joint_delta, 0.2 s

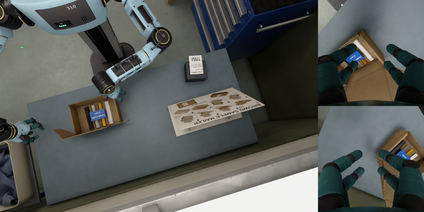R joints 71 51 -54 82 -102 107 76, 533 -322 247, 0 7 -100, -65 76 6, 27, tips 18 -22 131, 19 21 131, -19 21 131, -19 -21 130. L joints 71 29 -68 101 77 -102 -60, 454 67 206, 0 -6 -100, 62 79 -5, 51, tips 18 35 131, 19 -33 131, -19 -33 131, -19 34 131. Torso joints 739. Base. Camera 685 236 1110, -12 4 -99, 28 96 0

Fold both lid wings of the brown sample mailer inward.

R537467470483509492524494t500504499i500495499m500496499r500503500 L530514520457533487340492t500495500i500503500m500504500r500495500 B500500500
